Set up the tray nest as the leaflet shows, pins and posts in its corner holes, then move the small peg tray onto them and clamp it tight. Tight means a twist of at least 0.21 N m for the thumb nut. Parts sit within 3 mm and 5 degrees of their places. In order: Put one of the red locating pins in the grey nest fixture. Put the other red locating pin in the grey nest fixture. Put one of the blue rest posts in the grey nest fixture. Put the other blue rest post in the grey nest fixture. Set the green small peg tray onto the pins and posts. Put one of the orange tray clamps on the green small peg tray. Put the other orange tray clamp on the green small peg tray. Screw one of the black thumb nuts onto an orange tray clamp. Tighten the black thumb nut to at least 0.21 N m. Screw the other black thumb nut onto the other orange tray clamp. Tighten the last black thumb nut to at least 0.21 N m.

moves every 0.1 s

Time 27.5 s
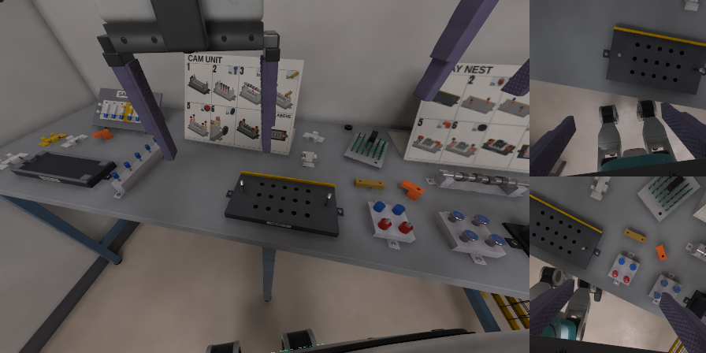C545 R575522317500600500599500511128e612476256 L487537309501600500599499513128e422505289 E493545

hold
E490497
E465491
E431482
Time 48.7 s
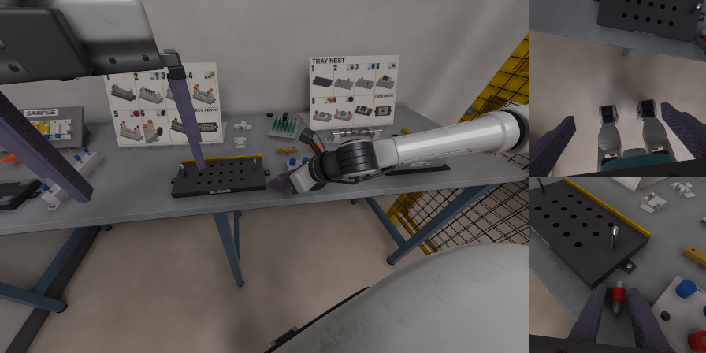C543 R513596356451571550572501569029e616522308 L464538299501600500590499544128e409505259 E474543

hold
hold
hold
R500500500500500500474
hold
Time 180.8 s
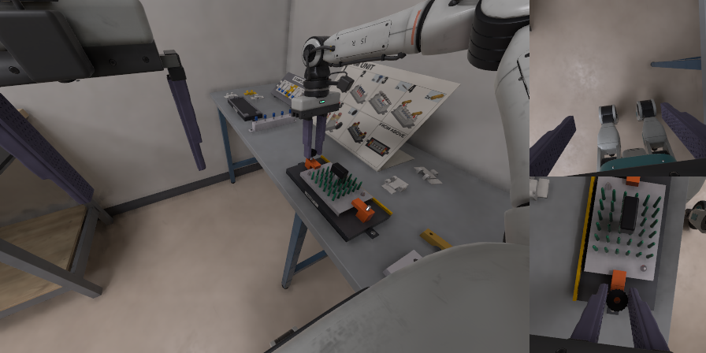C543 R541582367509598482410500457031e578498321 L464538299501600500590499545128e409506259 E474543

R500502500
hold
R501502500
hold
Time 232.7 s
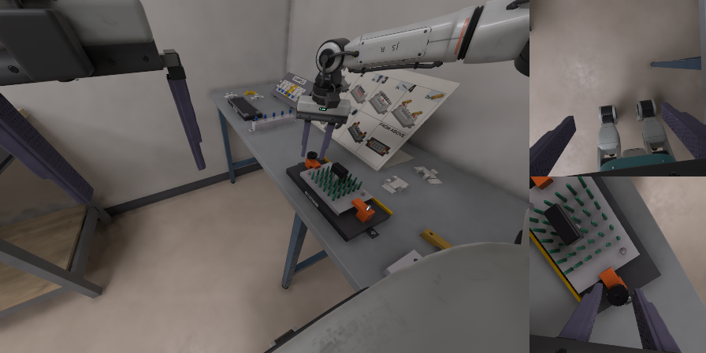C543 R540584369500600500402500518046e593500316 L464538299501600500590499545128e409506259 E474543

R500500500500445500500
R499500500500446500500
R499500501500446500500
R500500500500446500500e504509502
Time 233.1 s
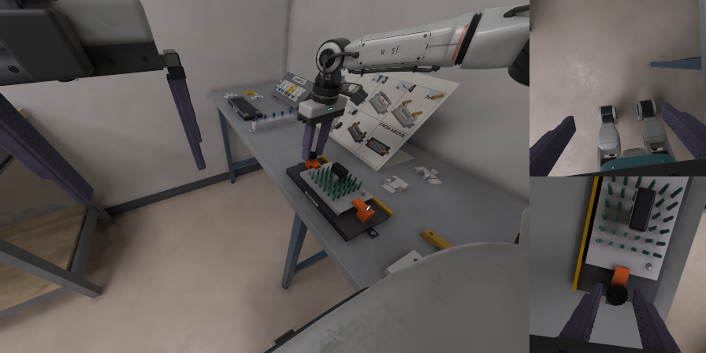C543 R540583368499600500420500440046e594503317 L464538299501600500590499545128e409506259 E474543

R500500500500446500500
R500501500500446500500
R500500500500446500500
R501500500500446500500e504508502
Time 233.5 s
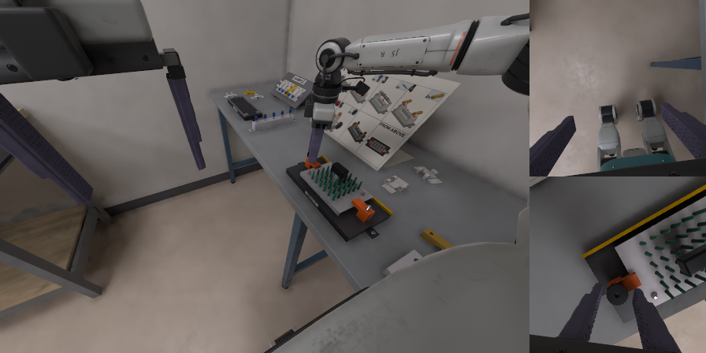C543 R542583367500600500489500401046e595505318 L464538299501600500590499545128e409506259 E474543

R500500500500445500500e502504501
R500500500500445500500
R499500500500446500500
R500501500500446500500
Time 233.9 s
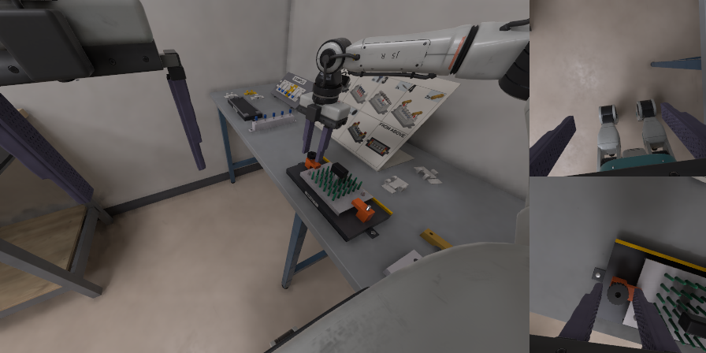C543 R543584368500600500565500424046e596507318 L464538299501600500590499545128e409506259 E474543

R500500500500446500500e498496499
R500500500500446500500
R500499500500446500500
R501500500500446500500
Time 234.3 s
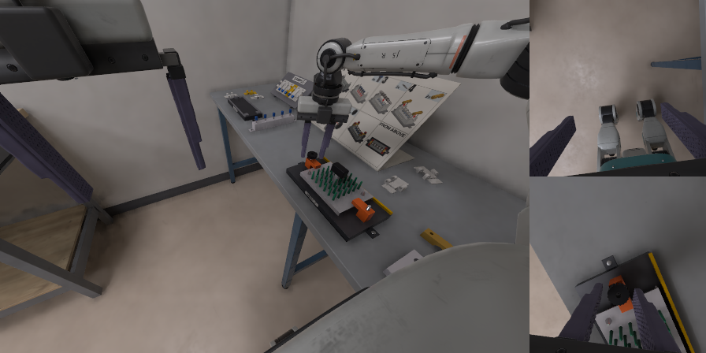C543 R543583370500600500600500496046e596507318 L464538299501600500590499545128e409506259 E474543

R501500500500449499500
R500500500500468499500
R499500500500489500500
hold
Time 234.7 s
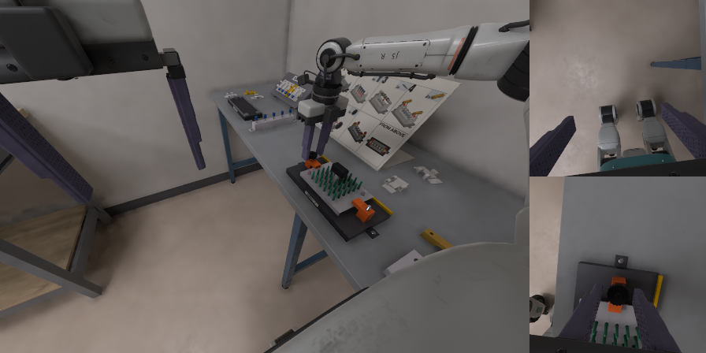C543 R543583370501600500590500543046e596508318 L464538299501600500590499545128e409506259 E474543

R500500500500500500500
R500500500
hold
R500501500
R500502500500500500497
R500502500500500500497
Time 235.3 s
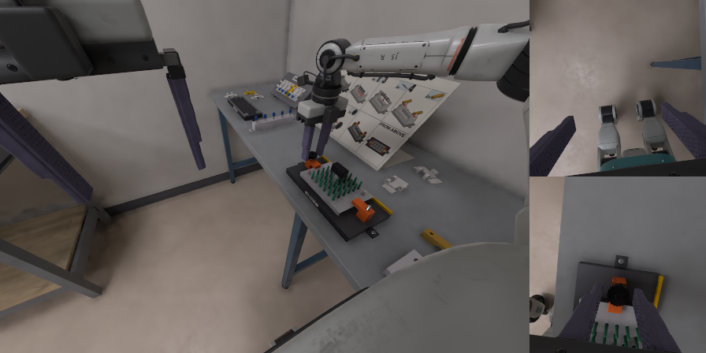C543 R543584370501600500590499544046e596508318 L464538299501600500590499545128e409506259 E474543

hold
R500500500500500500497
hold
R500500500500500500497
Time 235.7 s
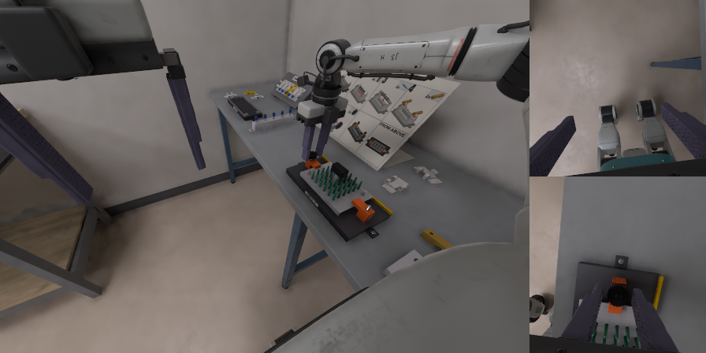C543 R543584370501600500590499544040e596508318 L464538299501600500590499545128e409506259 E474543

hold
R500500500500500500497
hold
R500500500500500500497
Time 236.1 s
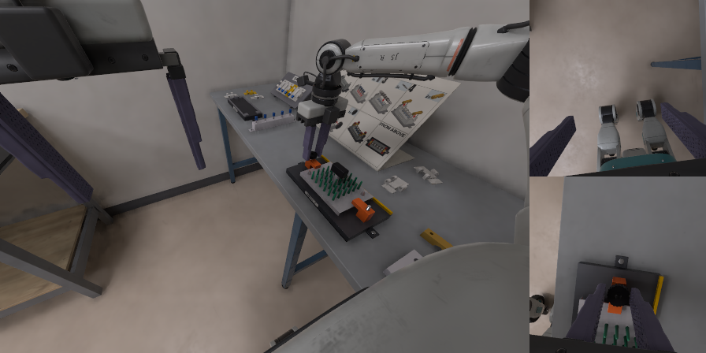C543 R543584370501600500590499544034e596508318 L464538299501600500590499545128e409506259 E474543

hold
R500500500500500500497
hold
R500500500500500500497
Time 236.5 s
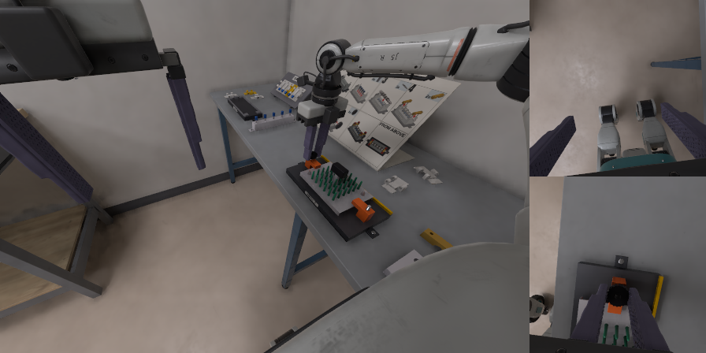C543 R543584370501600500590499544030e596508318 L464538299501600500590499545128e409506259 E474543

hold
R500500499500500500497
hold
R500500499500500500497
R500500499500500500497
R500501500500500500497
R500502500499504500497
